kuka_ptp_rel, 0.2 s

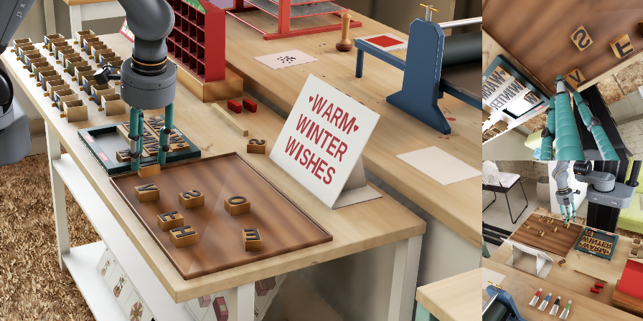R joints 90 -86 22 124 8 44 -34, 359 -120 82, 0 20 -98, 5 -98 -20, 47. Torso joints 730. Base. Camera -115 -1456 766, 41 80 -44, 89 -45 1

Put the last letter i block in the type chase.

PTP_REL {A1 -5.45, A2 -6.13, A3 -1.24, A4 2.30, A5 3.05, A6 -3.90, A7 11.61}
GRIP(41.8)
